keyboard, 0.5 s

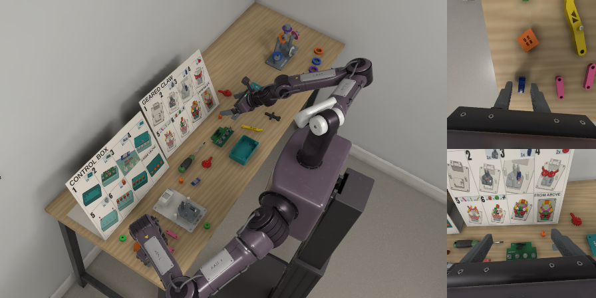R 219 1462 1353, -62 71 35, 50 0 87, 110. L -50 1645 715, 1 100 -1, 64 0 77, 34. Base. Camera 1674, 10 79 60, 99 -13 0

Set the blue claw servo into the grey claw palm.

L> x34
